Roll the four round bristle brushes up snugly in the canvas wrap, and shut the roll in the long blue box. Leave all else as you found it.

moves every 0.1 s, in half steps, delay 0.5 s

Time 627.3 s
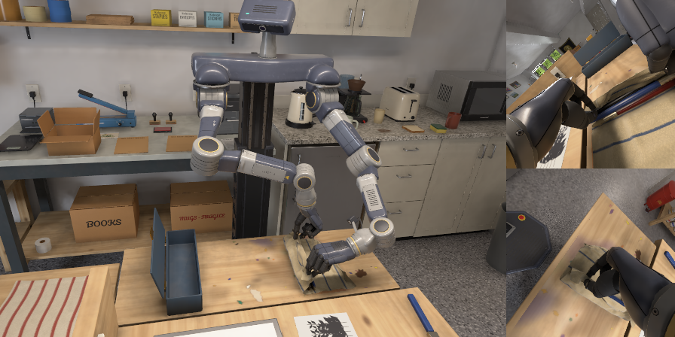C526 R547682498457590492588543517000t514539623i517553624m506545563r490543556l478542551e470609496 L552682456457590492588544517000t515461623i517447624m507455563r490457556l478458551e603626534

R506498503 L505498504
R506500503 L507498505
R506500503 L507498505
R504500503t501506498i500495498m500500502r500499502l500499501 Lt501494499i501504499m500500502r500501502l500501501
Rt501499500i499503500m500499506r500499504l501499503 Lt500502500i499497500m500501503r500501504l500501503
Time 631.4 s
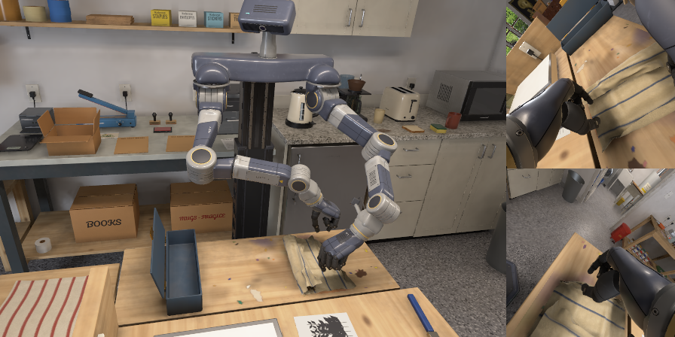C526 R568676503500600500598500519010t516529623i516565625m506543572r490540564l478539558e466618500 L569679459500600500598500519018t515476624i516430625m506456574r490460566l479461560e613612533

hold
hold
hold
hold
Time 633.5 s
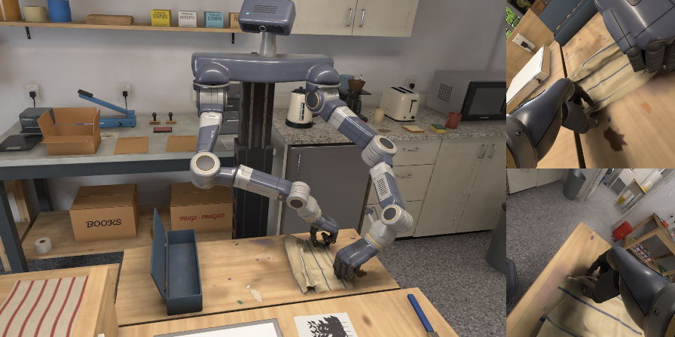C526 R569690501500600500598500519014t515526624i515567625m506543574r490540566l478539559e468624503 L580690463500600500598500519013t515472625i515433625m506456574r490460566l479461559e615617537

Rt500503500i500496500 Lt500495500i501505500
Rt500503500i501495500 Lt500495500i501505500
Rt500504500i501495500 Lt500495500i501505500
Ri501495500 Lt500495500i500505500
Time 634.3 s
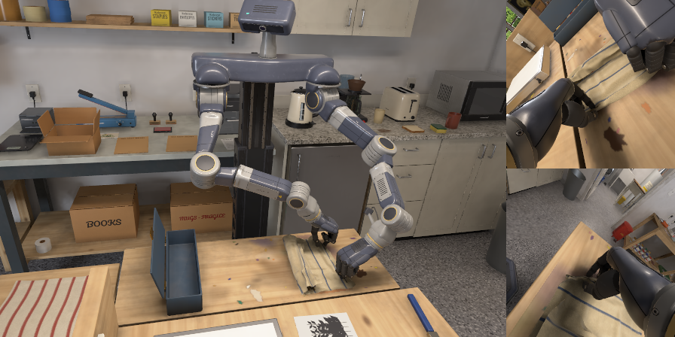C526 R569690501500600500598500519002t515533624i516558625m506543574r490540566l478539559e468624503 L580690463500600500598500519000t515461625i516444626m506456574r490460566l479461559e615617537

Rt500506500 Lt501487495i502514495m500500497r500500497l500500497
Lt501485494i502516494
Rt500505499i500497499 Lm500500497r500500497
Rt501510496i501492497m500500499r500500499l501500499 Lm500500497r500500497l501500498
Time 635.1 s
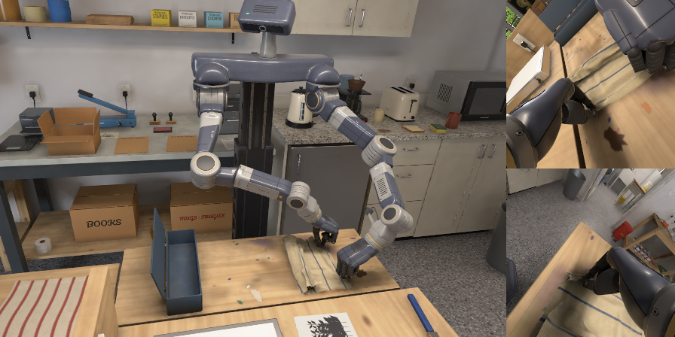C526 R569690501500600500598500519000t515537626i517551626m506543574r490540566l478539559e468624503 L580690463500600500598500519000t515460625i516447626m506456572r490460563l479461557e615617537

Rm500500497l501501498 Lm500500497r500499498l500499498
Rm500500497r500500497l501501498 Lm500500497l500499498
Rm500500497r500500497l500500498 Lr499499499
Rm500500497l500500498 Lm500499498r499499499l500499499
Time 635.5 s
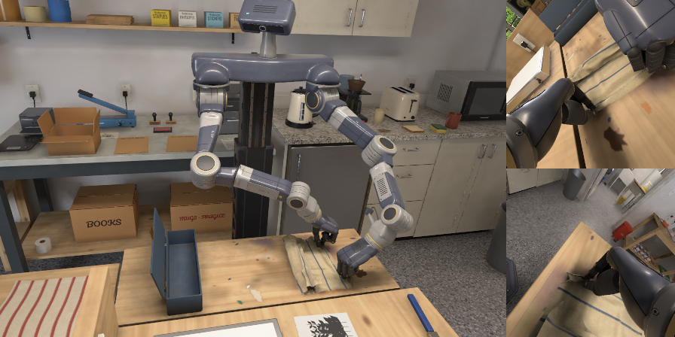C526 R569690501500600500598500519000t515536626i517549625m506543572r490540563l479539557e468624503 L580690463500600500598500519000t515460625i516447626m506456569r490460560l479460555e615617537

Rm500500497r500501497l500500498
Rt503517495m500500497 Lr500499499
R496496502m500501498l500501499 L496498502r500499499
R492488502r499501499l500501499 L492488502
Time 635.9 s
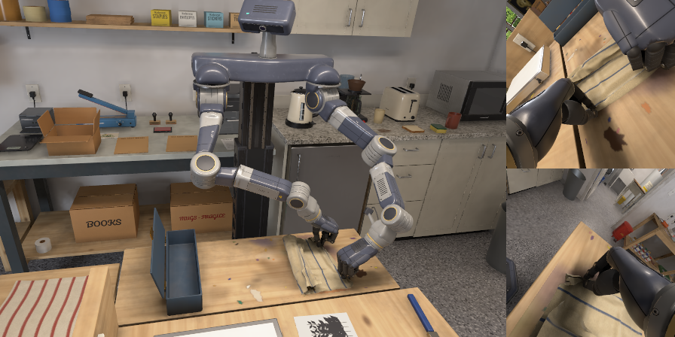C526 R569690501500600500598500519000t514537625i520549625m506543568r490540560l479540554e468624503 L580690463500600500598500519000t515460625i516447626m506456564r491459558l479459552e615617537

R487476500m500501499r499501499 L485476501r500498499
R483470498l500501499 L484470499
R483472498r500502499 L483470498
R488482499 L488480499
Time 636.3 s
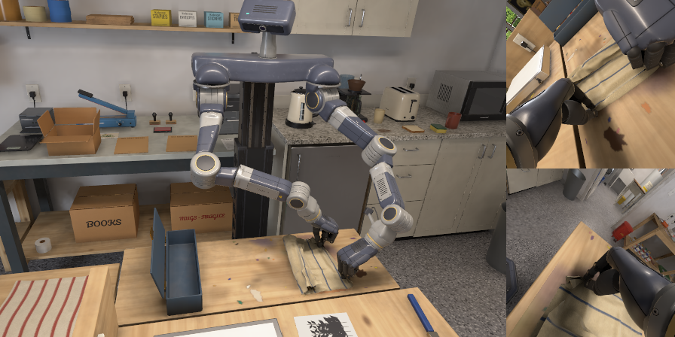C526 R569690501500600500598500519000t513538625i520549625m506543564r490541557l479540552e468624503 L580690463500600500598500519000t516459625i516447626m506455563r490459557l478458551e615617537

hold
hold
R499500503
hold
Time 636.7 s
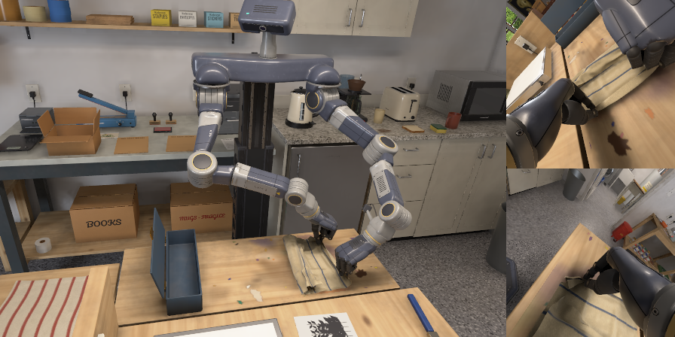C526 R567686501500600500598500519000t512539625i520549625m506545563r490542556l478541551e466623502 L578686462500600500598500519000t516459625i516447626m506455563r490457556l478458551e616616537

hold
hold
R484486499500500496500 L485480501500500496500
R471476497501500493500 L471462497501500493500
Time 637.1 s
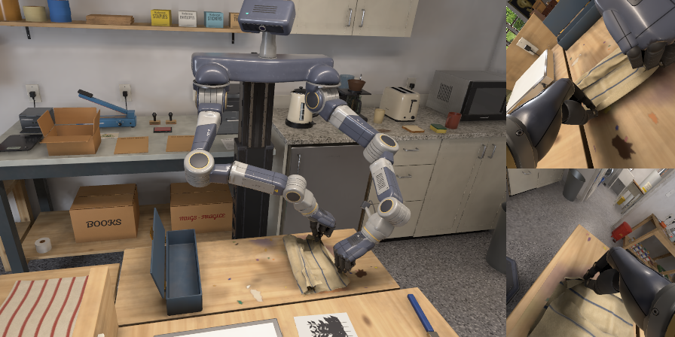C526 R566684501500600500598500519000t512539625i520549625m506545563r490543556l478542551e464622502 L577684462500600500598500519000t516459625i516447626m506455563r490457556l478458551e616615537

R466472495502500490500e455498505 L464456496502500490500e496466480
R464474496503500489500 L461458495502500490500
R463478495503500489500 L459462495501500488500
R466482495503500489500 L456470494502500487500
R466486495502500487500 L453474493502500487500
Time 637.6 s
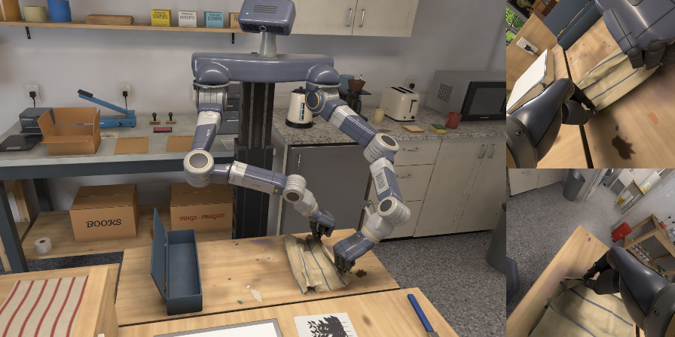C526 R564682500502600500598498519000t512539625i520549625m506545563r490543556l478542551e460623503 L575681462502600500598498519000t516459625i516447626m506455563r490457556l478458551e617613536

R463488495501500486500 L451478492502500487500
R461492495503500485500 L449484493503500485500e459472465
R461496495503500485500 L449492493503500485500e452476464
R464500496503500485500 L452498494503500485500e449482468
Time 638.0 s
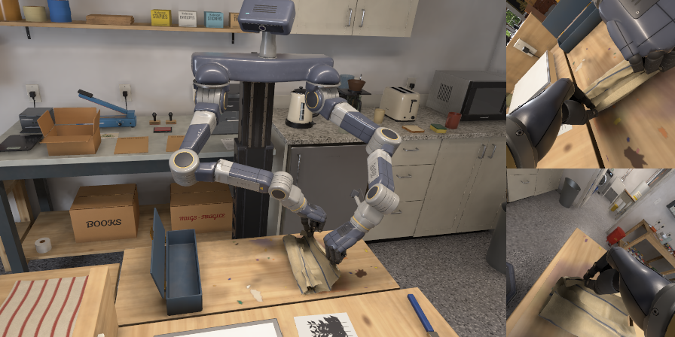C526 R557678499509600502598491519000t512539625i520549625m506545563r490543556l478542551e452623504 L568674460509600501598491519000t516459625i516447626m506455563r490457556l478458551e616607533

R467504497504500486500 L454506495503500485500
R469506496504500486500e476520535 L456508494501500486500
R470504495502500487500 L459508495501500486500
R481502499501500493500 L476506497
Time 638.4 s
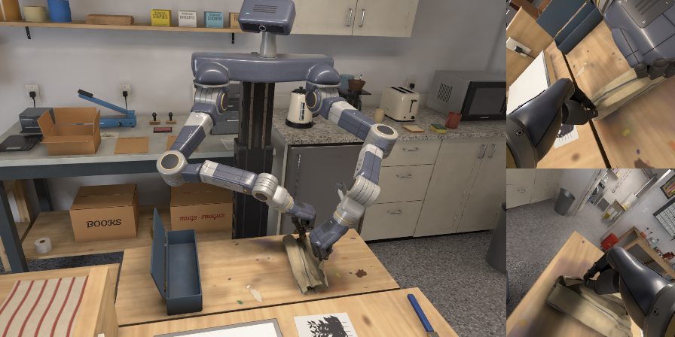C526 R549675498521598504596479518000t512539625i520549625m506545563r490543556l478542551e439629513 L557669458520598504596479518000t516459625i516447626m506455563r490457556l478458551e606601524

Rt504516495 L492502502
hold
R504500503
hold
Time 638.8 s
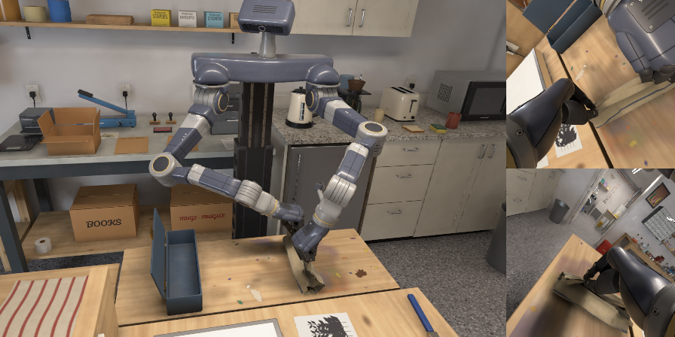C526 R543676497530595506593469518000t512539625i520549625m506545563r490543556l478542551e434633520 L548670457530595506594470518000t516459625i516447626m506455563r490457556l478458551e597599519

hold
L501500502
R499500503
hold
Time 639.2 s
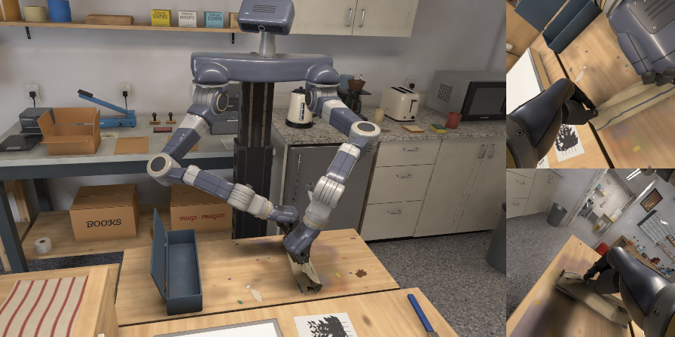C526 R541676496534594506592466517000t512539625i520549625m506545563r490543556l478542551e433635523 L545671456534594507592466518000t516459625i516447626m506455563r490457556l478458551e593598518

hold
hold
hold
hold
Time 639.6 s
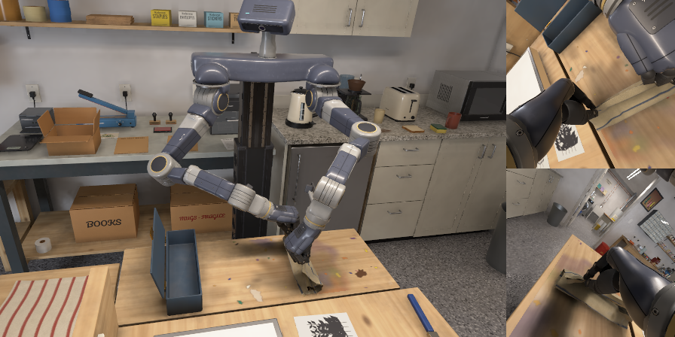C526 R541676496533594506592466517000t512539625i520549625m506545563r490543556l478542551e433635523 L545671456533594506592466518000t516459625i516447626m506455563r490457556l478458551e593599518

hold
hold
hold
hold
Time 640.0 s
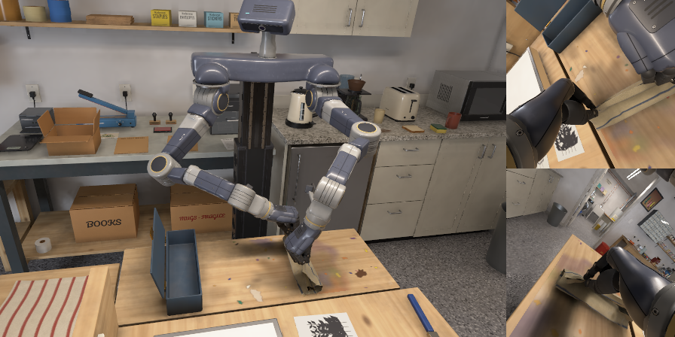C526 R541676496533594506592466517000t512539625i520549625m506545563r490543556l478542551e433635523 L545671456533594506592466518000t516459625i516447626m506455563r490457556l478458551e593599518

hold
hold
hold
hold
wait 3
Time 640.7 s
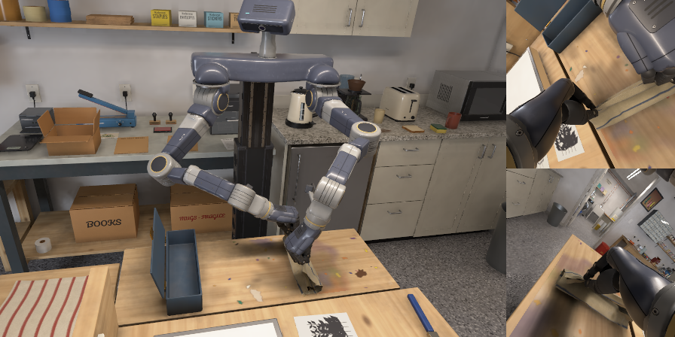C526 R541676496533594506592466517000t512539625i520549625m506545563r490543556l478542551e433635523 L545671456533594506592466518000t516459625i516447626m506455563r490457556l478458551e593599518

hold
hold
hold
hold
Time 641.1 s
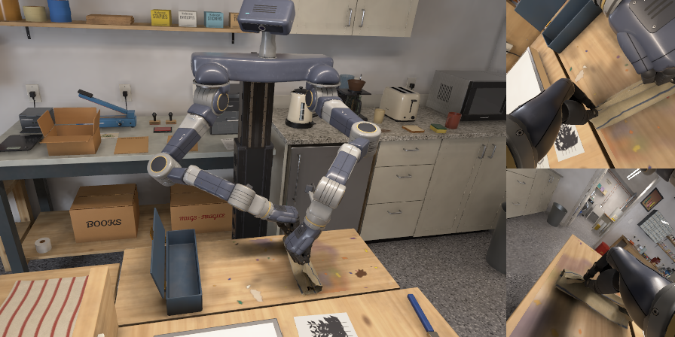C526 R541676496533594506592466517000t512539625i520549625m506545563r490543556l478542551e433635523 L545671456533594506592466518000t516459625i516447626m506455563r490457556l478458551e593599518

hold
hold
hold
hold
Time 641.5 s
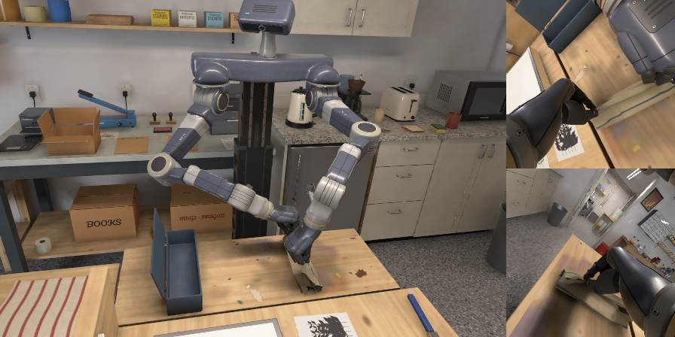C526 R541676496533594506592466517000t512539625i520549625m506545563r490543556l478542551e433635523 L545671456533594506592466518000t516459625i516447626m506455563r490457556l478458551e593599518

hold
hold
hold
hold
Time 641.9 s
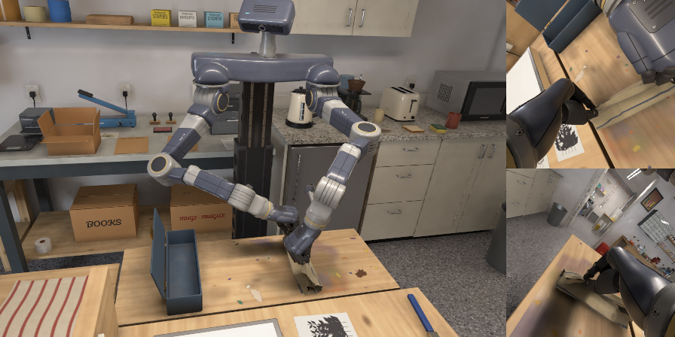C526 R541676496533594506592466517000t512539625i520549625m506545563r490543556l478542551e433635523 L545671456533594506592466518000t516459625i516447626m506455563r490457556l478458551e593599518

hold
hold
hold
hold
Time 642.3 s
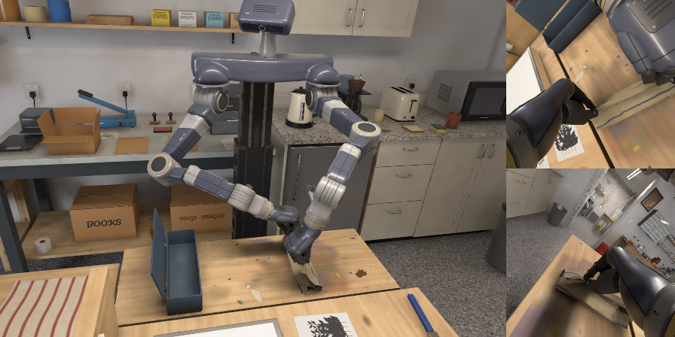C526 R541676496533594506592466517000t512539625i520549625m506545563r490543556l478542551e433635523 L545671456533594506592466518000t516459625i516447626m506455563r490457556l478458551e593599518

hold
hold
hold
hold
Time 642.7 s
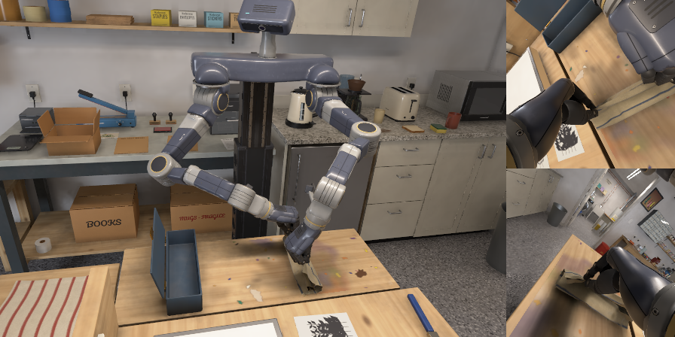C526 R541676496533594506592466517000t512539625i520549625m506545563r490543556l478542551e433635523 L545671456533594506592466518000t516459625i516447626m506455563r490457556l478458551e593599518

hold
hold
hold
hold
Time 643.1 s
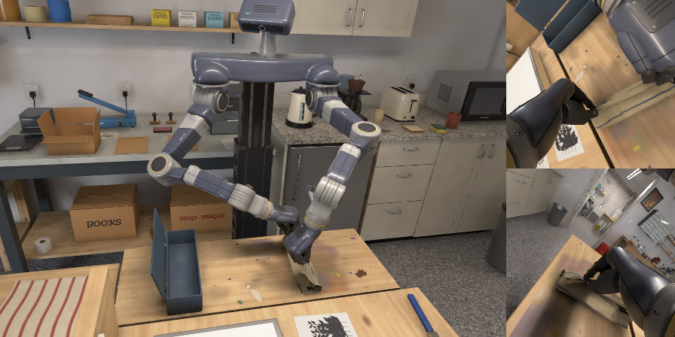C526 R541676496533594506592466517000t512539625i520549625m506545563r490543556l478542551e433635523 L545671456533594506592466518000t516459625i516447626m506455563r490457556l478458551e593599518

hold
hold
hold
hold
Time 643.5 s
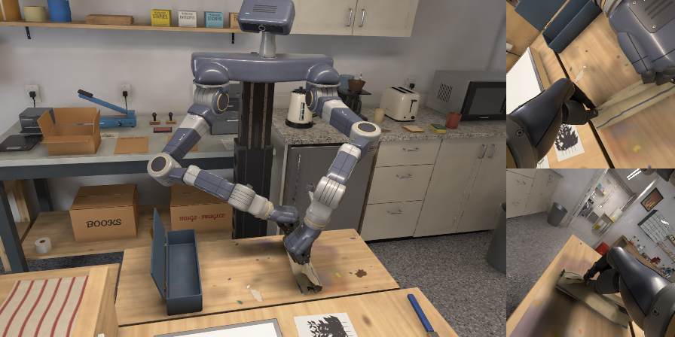C526 R541676496533594506592466517000t512539625i520549625m506545563r490543556l478542551e433635523 L545671456533594506592466518000t516459625i516447626m506455563r490457556l478458551e593599518

hold
hold
hold
hold
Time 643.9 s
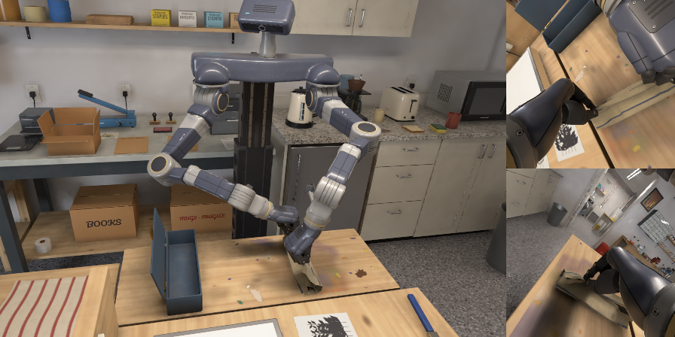C526 R541676496533594506592466517000t512539625i520549625m506545563r490543556l478542551e433635523 L545671456533594506592466518000t516459625i516447626m506455563r490457556l478458551e593599518

hold
hold
hold
hold
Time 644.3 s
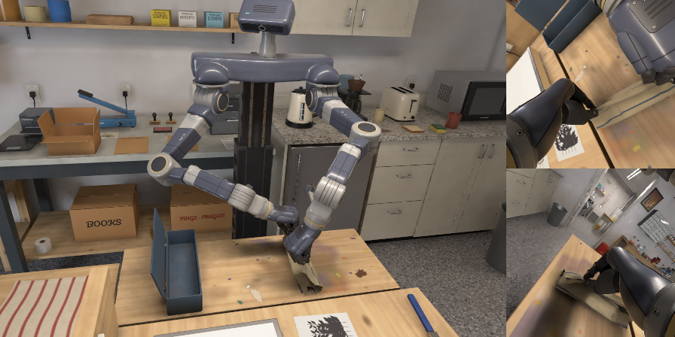C526 R541676496533594506592466517000t512539625i520549625m506545563r490543556l478542551e433635523 L545671456533594506592466518000t517459625i516447626m506455563r490457556l478458551e593599518

hold
hold
hold
hold
